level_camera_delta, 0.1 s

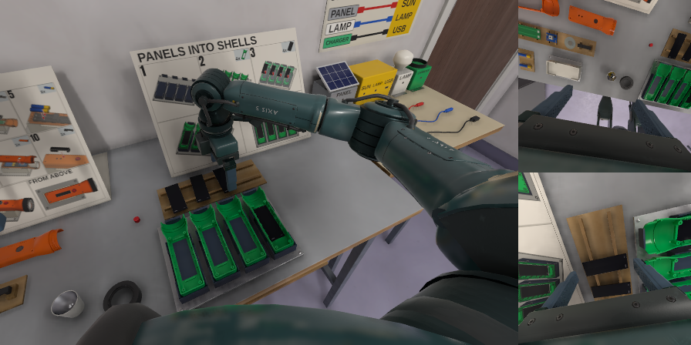R -87 432 428, 0 100 0, 45 0 -89, 99. L -344 231 126, 0 100 0, 90 0 44, 110. Base. Head -26 46. Camera 476, 0 72 70, 100 0 0

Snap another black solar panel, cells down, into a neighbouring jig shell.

R499506500500500500500 L500500500 B500500500 E500500
